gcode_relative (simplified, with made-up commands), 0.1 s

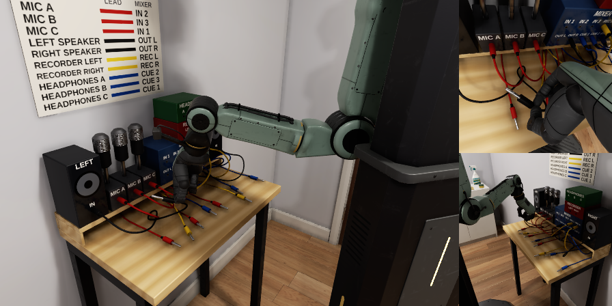R 214 414 104, -38 22 -90, 92 -2 -39, 0, tips 22 46 128, 25 65 131, 8 54 76, -14 52 68. Base. Camera -464 469 539, 88 -25 -39, -27 -96 2

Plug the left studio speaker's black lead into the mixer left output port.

G91 G1 X13.7 Y-5.7 Z0.7 A1.5 B1.1 C-7.8 S0.5
